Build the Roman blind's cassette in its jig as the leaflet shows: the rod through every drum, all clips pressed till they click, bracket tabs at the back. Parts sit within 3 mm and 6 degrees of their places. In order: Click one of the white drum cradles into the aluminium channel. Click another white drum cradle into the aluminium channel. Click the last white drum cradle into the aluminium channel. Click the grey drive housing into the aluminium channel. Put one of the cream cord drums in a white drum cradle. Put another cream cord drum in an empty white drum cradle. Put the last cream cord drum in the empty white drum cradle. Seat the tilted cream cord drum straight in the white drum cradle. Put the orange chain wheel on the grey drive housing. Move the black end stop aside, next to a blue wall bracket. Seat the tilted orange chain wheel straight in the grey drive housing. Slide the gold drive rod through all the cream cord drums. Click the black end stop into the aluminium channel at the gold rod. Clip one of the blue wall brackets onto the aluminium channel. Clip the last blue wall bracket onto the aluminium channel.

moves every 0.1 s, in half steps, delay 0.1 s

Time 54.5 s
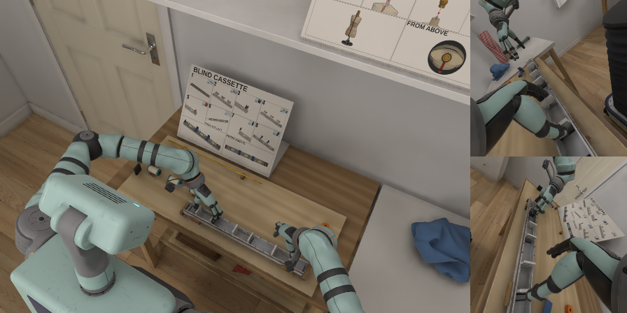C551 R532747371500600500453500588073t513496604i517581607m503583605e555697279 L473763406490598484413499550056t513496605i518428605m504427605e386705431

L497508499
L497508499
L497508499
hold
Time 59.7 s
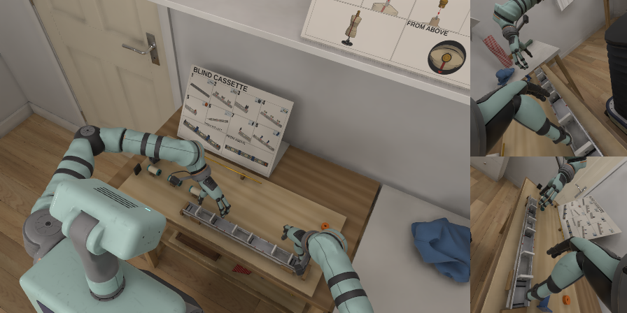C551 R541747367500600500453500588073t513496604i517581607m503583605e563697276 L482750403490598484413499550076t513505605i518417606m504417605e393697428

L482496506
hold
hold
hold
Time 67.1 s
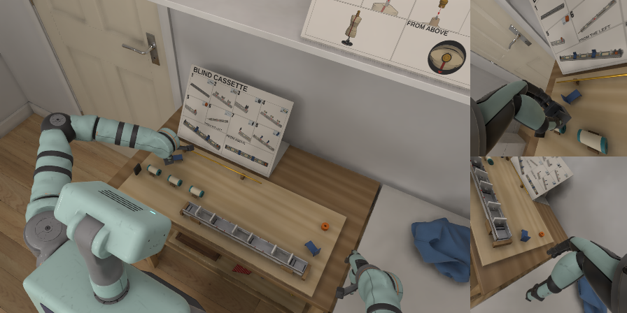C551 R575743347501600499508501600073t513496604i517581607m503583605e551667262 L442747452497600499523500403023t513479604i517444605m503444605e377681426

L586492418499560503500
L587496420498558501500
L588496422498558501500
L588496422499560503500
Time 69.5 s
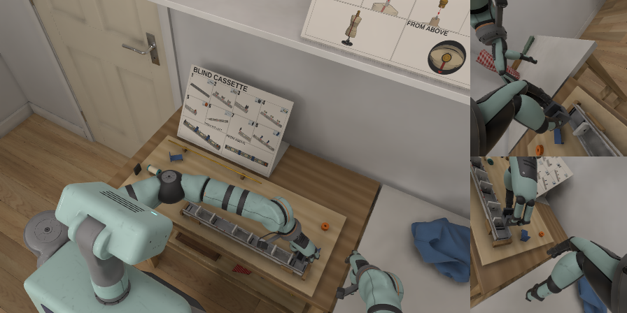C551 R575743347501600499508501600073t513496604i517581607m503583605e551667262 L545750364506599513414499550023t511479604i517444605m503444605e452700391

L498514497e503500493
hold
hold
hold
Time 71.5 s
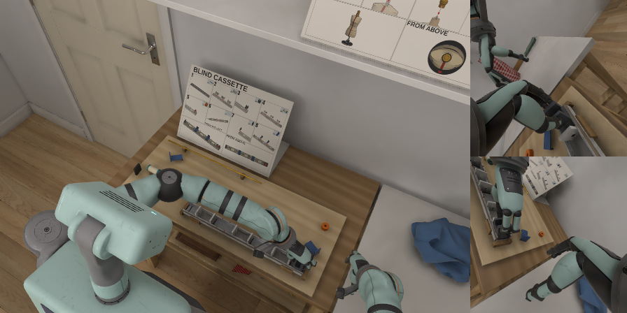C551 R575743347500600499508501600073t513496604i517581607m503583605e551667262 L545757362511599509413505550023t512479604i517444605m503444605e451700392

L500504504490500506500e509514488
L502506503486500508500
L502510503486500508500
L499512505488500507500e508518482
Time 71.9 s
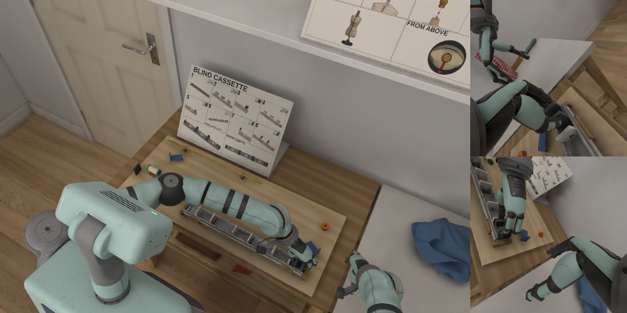C551 R575743347501600499508501600073t513496604i517581607m503583605e551667262 L545759363506600501413505549023t512479604i517444605m503444605e452703391

L497506502
hold
hold
L496500500
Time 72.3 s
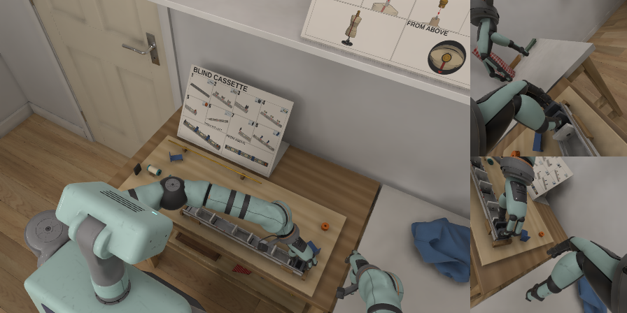C551 R575743347501600499508501600073t513496604i517581607m503583605e551667262 L545761363504600497413505549023t512479604i517444605m503444605e453705389

L496504500
L496506500e503500493
L496506500e505496492
L496504500
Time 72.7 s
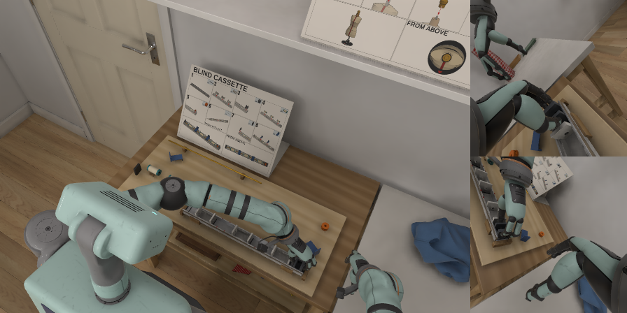C551 R575743347501600499508501600073t513496604i517581607m503583605e551667262 L545762363504600497413505549023t512479604i517444605m503444605e453704388

L496506500
hold
hold
L496500500t502482495i500513496m500507498
L496496500t501494499i500505499m500502499
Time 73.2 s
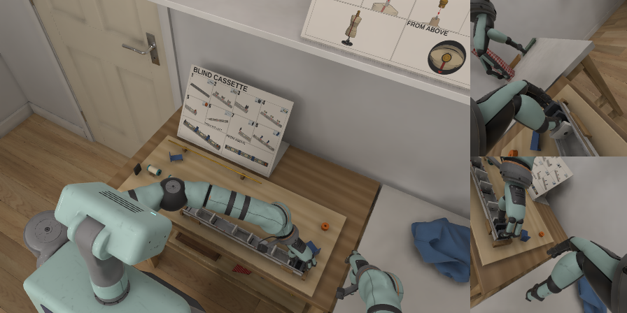C551 R575743347501600499508501600073t513496604i517581607m503583605e551667262 L546763364504600497413505549023t512479604i517444605m503443605e453705388

L495494499t500501500i500499500m500499500
L495494499t500501500m500499500
L495490499t500502500i500498500m500498500
L496484500t500503500i500498500m500498500
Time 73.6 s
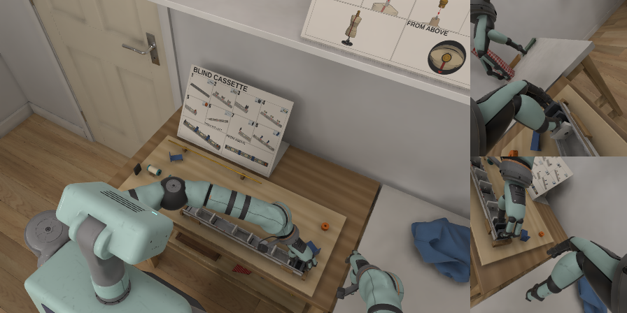C551 R575743347500600499508501600073t513496604i517581607m503583605e551667262 L546763363504600497413504549025t512480604i518442606m503442605e453704388

L496474500i500498500m500498500
L496468500m500499500
L496466500t500503500
L495468499t500503499
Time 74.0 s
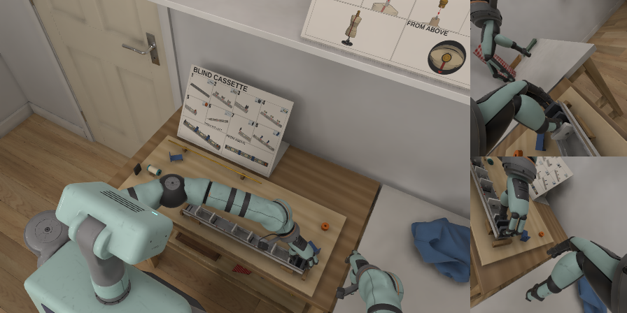C551 R575743347501600499508501600073t513496604i517581607m503583605e551667262 L546757364504600497413504549030t512482605i518440606m503440605e453701390

L495480499
L495490499
Lt500499500
Lt501498501
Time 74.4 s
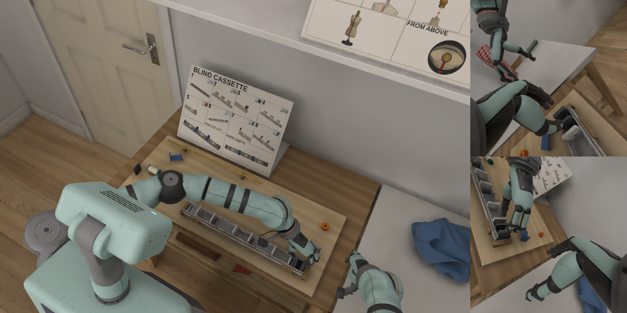C551 R575743347501600499508501600073t513496604i517581607m503583605e551667262 L545754364504600497413505549032t512484604i518440606m503440605e453699390

hold
Lt500501501i499495501m500503498
Lt500510501i498486501m501514489
Lt500521501i497477500m502522474
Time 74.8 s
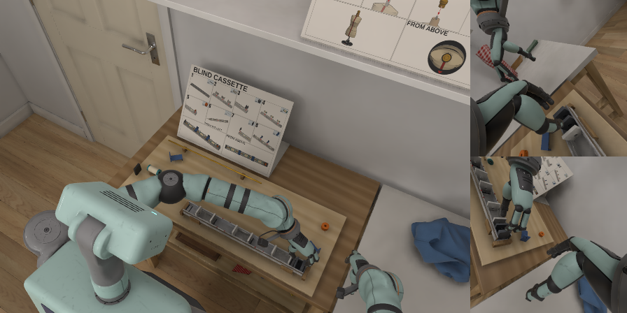C551 R575743347501600499508501600073t513496604i517581607m503583605e551667262 L545754364504600497413505549031t513483605i517439606m503441605e453699390

Lt500524499i496477497m502520466
Lt500518498i497484497m501509473
Lt500509498m501502483
Lt500504499m500500492
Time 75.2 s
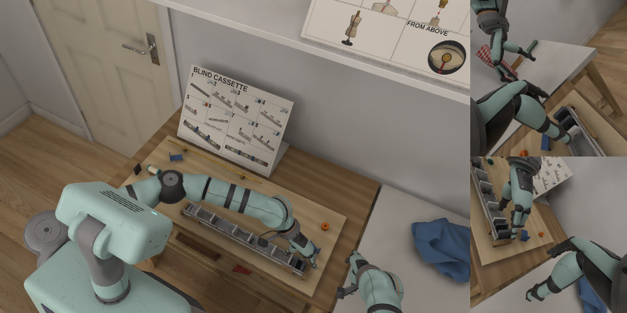C551 R575743347501600499508501600073t513496604i517581607m503583605e551667262 L545754364504600497413505549057t512508604i513413605m505464569e453699390

Lm500500495
hold
Lm500500499
L490496506500496500500t500496501i500509501
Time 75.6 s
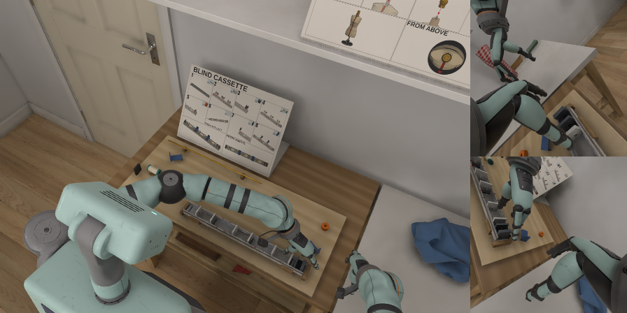C551 R575743347501600499508501600073t513496604i517581607m503583605e551667262 L545754364504600497413505549061t512510603i513411604m505463562e453699390

L470498520500490500500t500490501i500515502
L446498539500482500500t500488501i500515501e460460559
L419498560500474500500t500488500i500513500
L401498573501466502500t500489500i500510500
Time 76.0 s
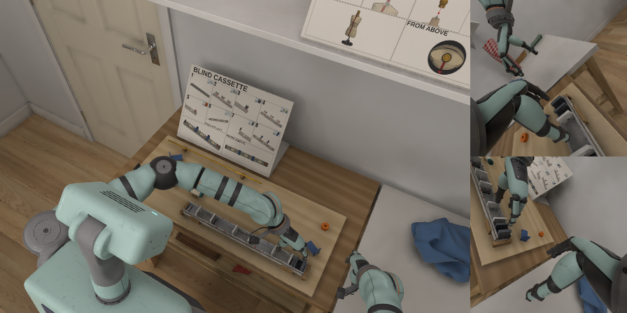C551 R575743347500600499508501600073t513496604i517581607m503583605e551667262 L535755372505600498407505537040t513498605i513428605m505463562e444690403

L400500574499464503500t500489500i500505500
L401498573499464503500t500498500i500502500
L400496574500464504500t501492499i501509499m500500499
L396496576500464504500t500499500i500501500m501500500
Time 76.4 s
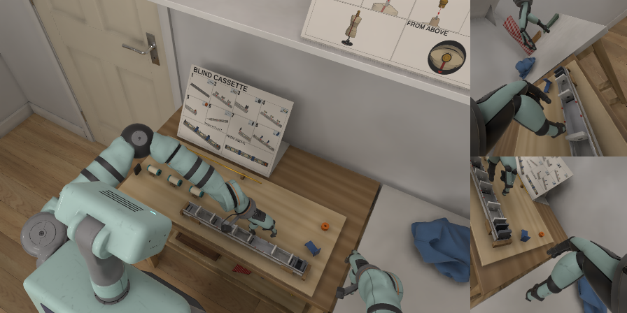C551 R575743347501600499508500600073t513496604i517581607m503583605e551667262 L516755387504600499401504513030t513490605i513433605m505463562e433676410

L394496577499464503500t500498500i500502500m501500500
L396496579499464503500t500499500i499497500m500500501
L394496580500462504500t500499500m499500500
L394496577502462503500e402494523
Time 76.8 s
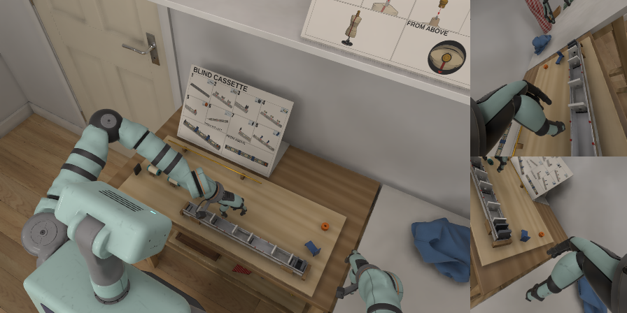C551 R575743348501600499508501600073t513496604i517581607m503583605e551667262 L493754404503600499401503486025t513487604i513436605m506463563e411673421

L397496573501464502500e406496514
L400498574499464503500e406496507
L399500577499464503500e409498500
L398500579499462503500e410496493
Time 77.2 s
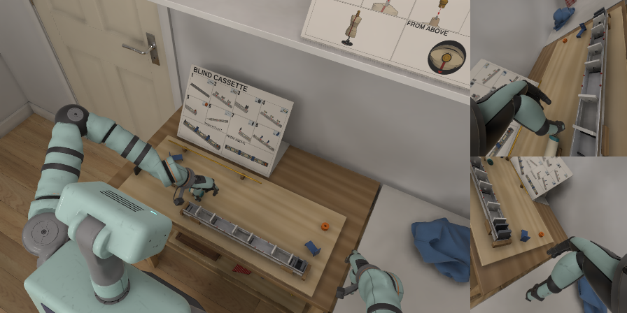C551 R575743347501600500508500600073t513496604i517581607m503583605e551667262 L468754422503600500410502456026t513487604i513435605m505463562e383672424

L398498579500462504500
L400496578500464504500
L399494581501464502500
L400494583501462502500
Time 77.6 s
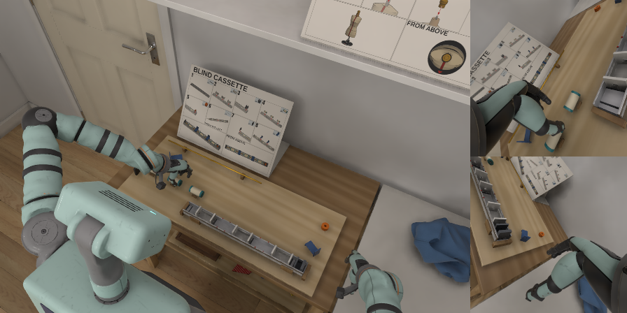C551 R575743347501600499508500600073t513496604i517581607m503583605e551667262 L446754440501600500426501433026t513487604i513435605m505463562e363672420

L399496581499462503500e443496475
L405500575499466503500e453494477
L419504563501472502500
L437510547502478503500
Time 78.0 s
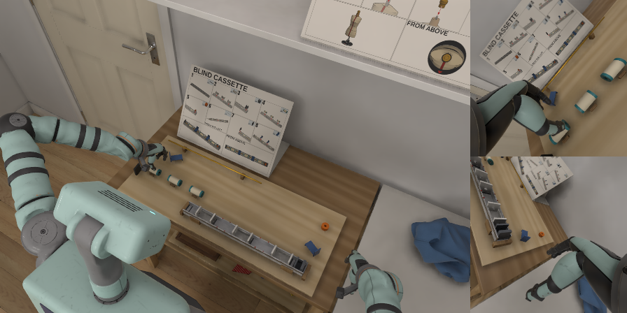C551 R575743347500600499508501600073t513496604i517581607m503583605e551667263 L425754455501600499445500416026t513487604i513435605m505463562e351672415

L466512525501488502500
L490512506
hold
hold
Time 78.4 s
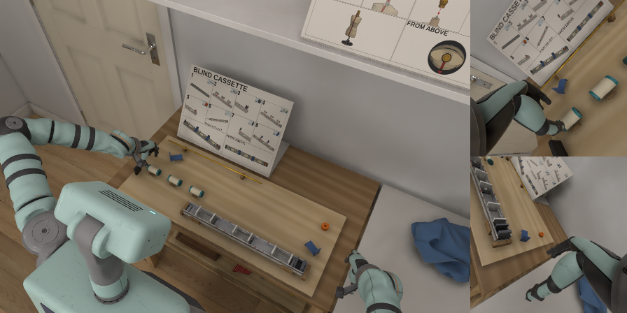C551 R575743348501600499508501600073t513496604i517581607m503583605e551667263 L421757459500600499450499413026t513487604i513435605m505463562e350673414

hold
L499498498
L498504497
L498516497
L500526496
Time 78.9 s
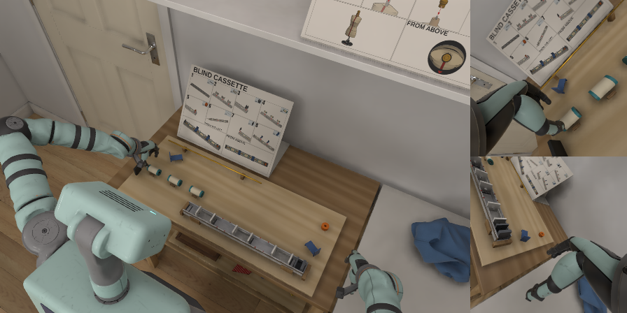C551 R575743347501600499508501600073t513496604i517581607m503583605e551667263 L421758459500600499450500413026t513487604i513435605m505463562e351675415

L501532495
L501532497
L499530498
L499526498
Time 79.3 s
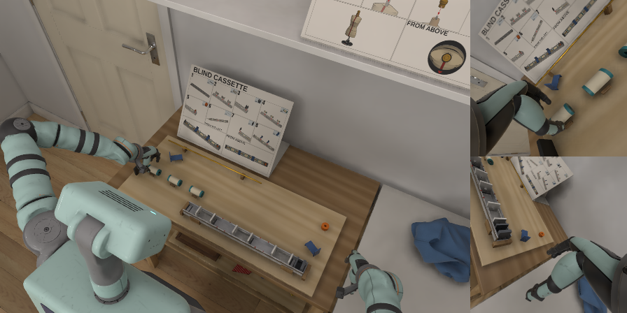C551 R575743347501600499508501600073t513496604i517581607m503583605e551667263 L421765458500600499450499414026t513487604i513435605m505463562e352678417

L499518498
L499510498
hold
hold
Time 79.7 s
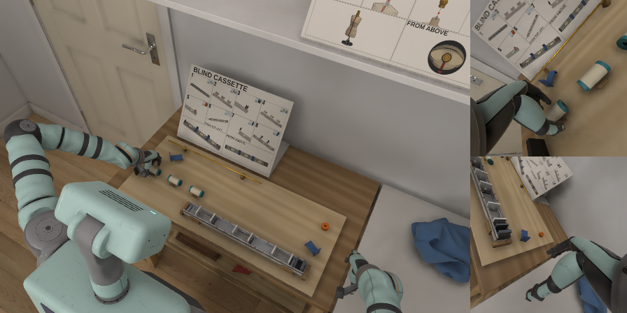C551 R575743347501600499508501600073t513496604i517581607m503583605e551667263 L421770458500600499450499413026t513487604i513435605m505463562e354680418

L497498499
hold
L497498499t500495500i500504500
L497502502t500490500i500510500
L497504502t500488500i500511500
Li500509500
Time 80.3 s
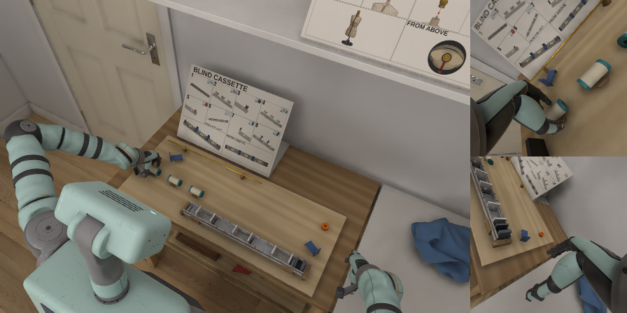C551 R575743347501600499508501600073t513496604i517581607m503583605e551667263 L421770459500600499450500414017t513481605i513440605m505464562e354681418

Lt500497499i501503499
L498498501t500492498i501506498m500500498
L498494501t501487496i502512496m500500497
L498482501i501511497
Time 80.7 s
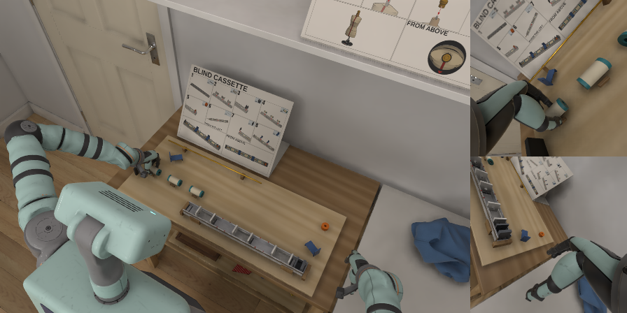C551 R575743347501600499508501600073t513496604i517581607m503583605e551667263 L421770459500600499450499414012t513478604i513445605m505463561e354681418

L499468498t501485496i501513496m500500497
L501454497t501486496i502513496e498474492
L509450488m500500497e500472493
L529454466499500498500e508478498
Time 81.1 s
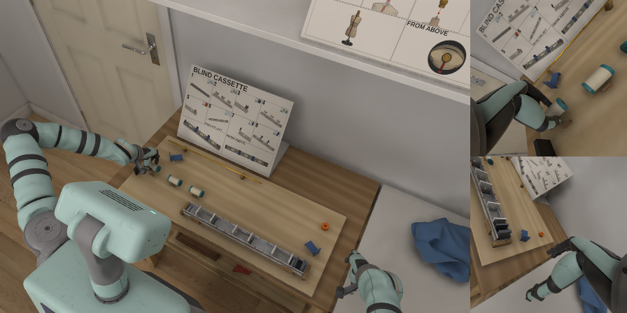C551 R575743348501600499508501600073t513496604i517581607m503583605e551667262 L421764459500600499450500414010t513477604i513445605m505463558e352677417

L549466445498500497500e522484506
L567476425497500495500m500500498e537494515
L577482414497500495500e553498522
L581482410497500495500e566498526
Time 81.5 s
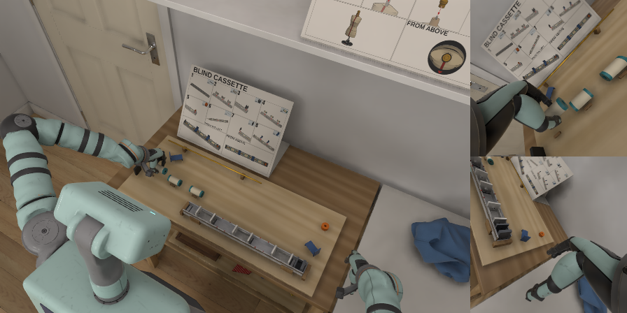C551 R575743348501600499508501600073t513496604i517581607m503583605e551667262 L434757445503600498450500413010t513477604i513445605m505463555e359673419

L582484411496500493500m500499498e577494524
L583486416496500493500
L581488417494500494500
L581486412496502493500
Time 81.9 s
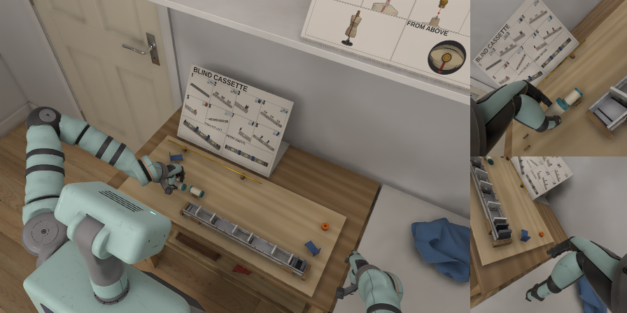C551 R575743347501600499508501600073t513496604i517581607m503583605e551667263 L453754426507600496450500413011t513477604i513445605m505462553e378672424

L574488414496502493500
L564490424497500495500e596496494
L549494445498500497500e575494490
L525504471498500497500
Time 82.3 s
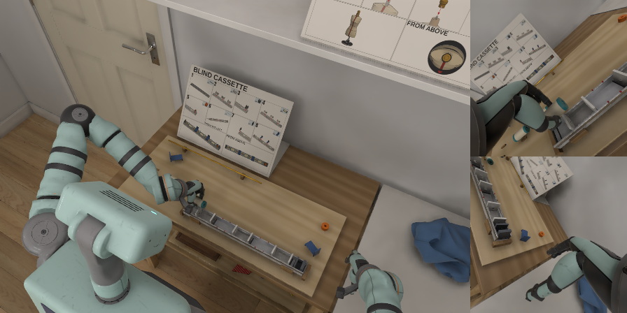C551 R575743347501600499508501600073t513496604i517581607m503583605e551667263 L468752411511599494450500413011t513477604i513445605m505462553e395672424

L504510491
L496508500
hold
hold
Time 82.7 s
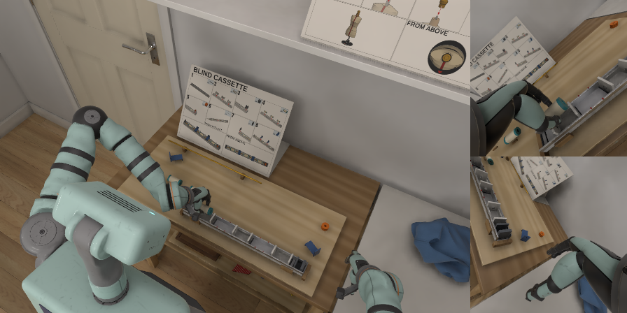C551 R575743347501600499508501600073t513496604i517581607m503583605e552668262 L471754407512599493450500413011t513477604i513445605m505462553e400673424

hold
Lt502487496
hold
L500502496501500502500
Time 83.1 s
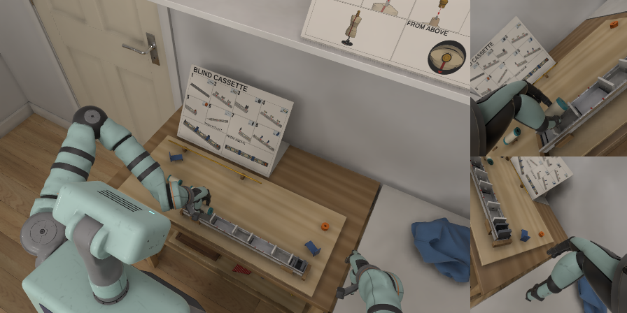C551 R575743347501600499508501600073t513496604i517581607m503583605e552668262 L472754407512599493450500413011t513476604i513445605m505462553e400673424

L500510493
L500512493503498501500
L498512497
L494508501500500500500
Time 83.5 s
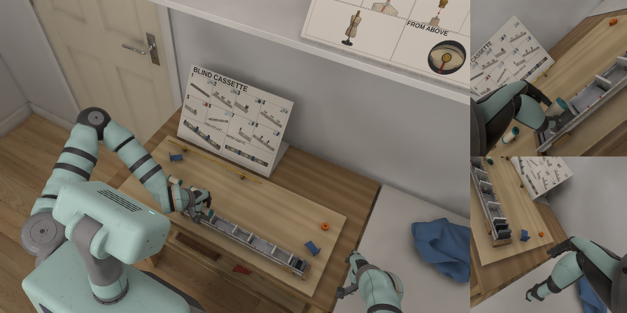C551 R575743347501600499508501600073t513496604i517581607m503583605e552668262 L472756406511599494451500413011t513476604i513445605m505462553e403675424

L490504503
L494504501503500505500
L501510497507500512500
L503518493509500515500
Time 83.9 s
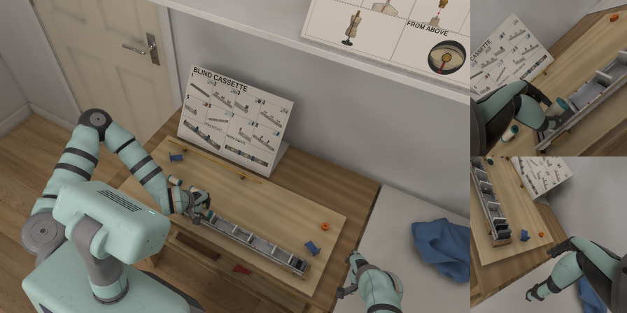C551 R575743347501600499508501600073t513496604i517581607m503583605e552668262 L471758407508600495450500413011t513476604i513445605m505462553e405676423

L503522493509500515500
L501514495506500510500
L499504498
hold
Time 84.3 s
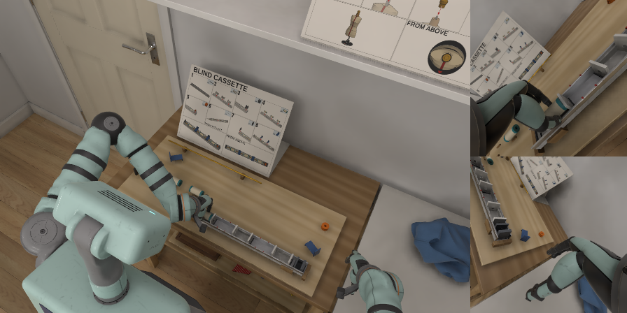C551 R575743347501600499508501600073t513496604i517581607m503583605e552668262 L472762406498600501450500413011t513476604i513445605m505462553e412677422

hold
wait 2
L497498499t502492498i501508498
L497500499t500499500i500501500
Lt500501500i500499500
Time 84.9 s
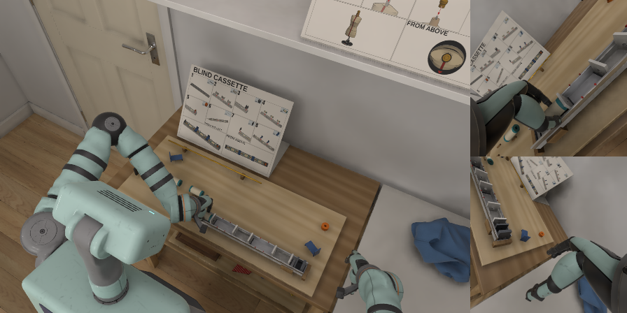C551 R575743347501600499508501600073t513496604i517581607m503583605e552668262 L472763406498600501450500413011t513477604i513445605m505462553e412677422

L497496499t500502500i500499500
Lt500502500i500498500
L498490501t500502500i500497500
L498474501t500508500i500491500m500501503
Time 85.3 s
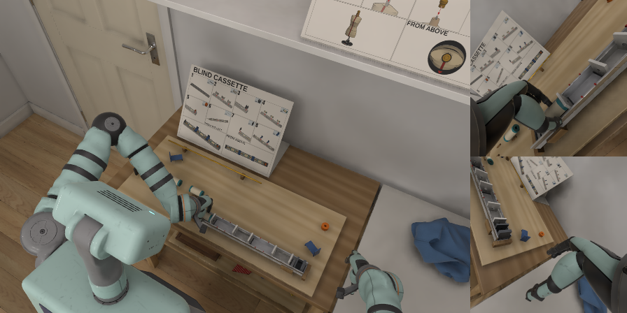C551 R575743347501600499508501600073t513496604i517581607m503583605e552668262 L472763406498600501450500413014t513479604i513443605m505462553e411676422

L494460501t500507500m500501506
L485454514m500501506
L474458534m500500505
L449476567m500500504
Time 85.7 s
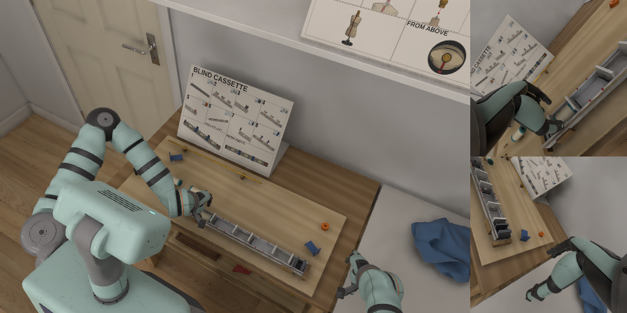C551 R575743347500600499508500600073t513496604i517581607m503583605e552668262 L470754409499600501450500413024t513486604i513435605m505464559e404670422

L427496597499500498500e384508520
L416502606e375510509
L414498602e380510497
L419492599500502500500e394502486
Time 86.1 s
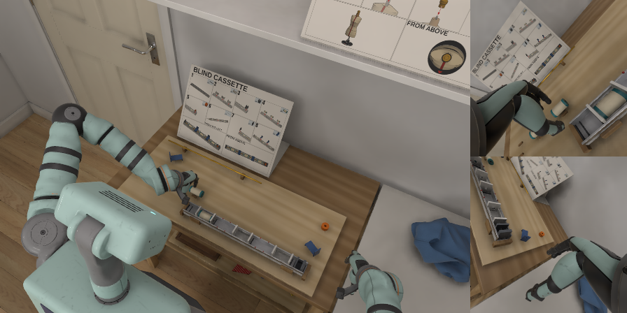C551 R575743347501600499508501600073t513496604i517581607m503583605e551667263 L457754426499600500450500413025t513487604i513434605m505464562e383671424

L425496593e415504483
L445504568502500499500e446506488
L464514540
L482514517
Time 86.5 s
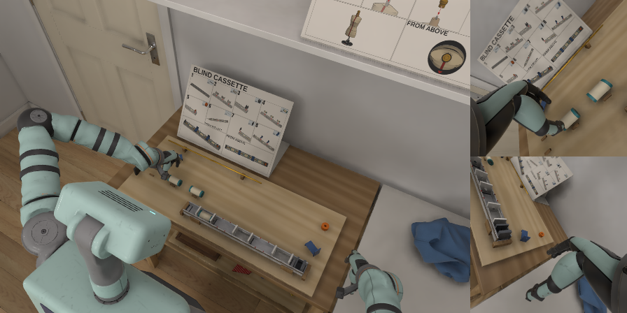C551 R575743347501600499508500600073t513496604i517581607m503583605e551667262 L440754447500600500449500414025t513487604i513434605m505464562e363673420

L493514504500500500500
L497508499
hold
hold
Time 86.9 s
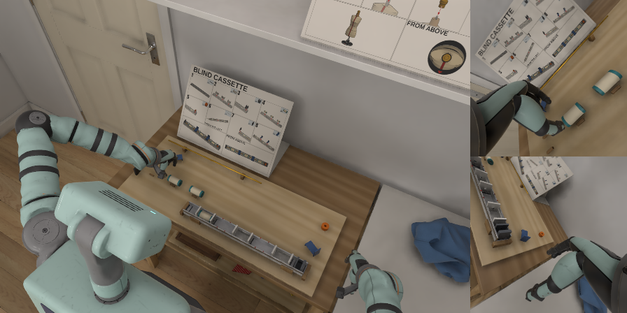C551 R575743347501600499508501600073t513496604i517581607m503583605e551667263 L439757448500600500449500414025t513487604i513434605m505464562e363674421

hold
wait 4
L509508495
L516520493
L513528495500498500500
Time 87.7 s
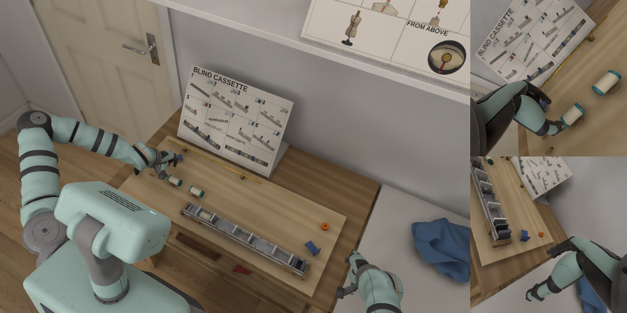C551 R575743347501600499508501600073t513496604i517581607m503583605e551667263 L440758448500600500449500414025t513487604i513434605m505464562e364675421

L509534495
L502534496
L498530497
L495520496
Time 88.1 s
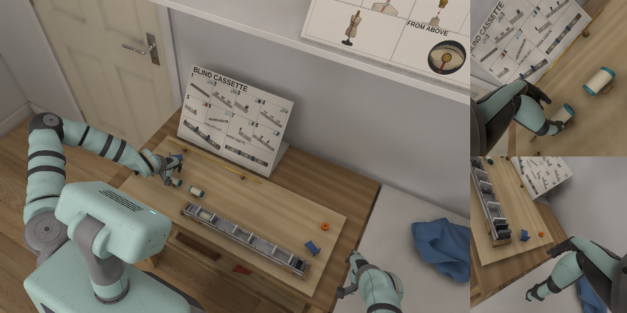C551 R575743347501600499508501600073t513496604i517581607m503583605e551667263 L442766447500600500450500413025t513487604i513434605m505464562e368680424

L498512497
L499506498
L499500498
hold
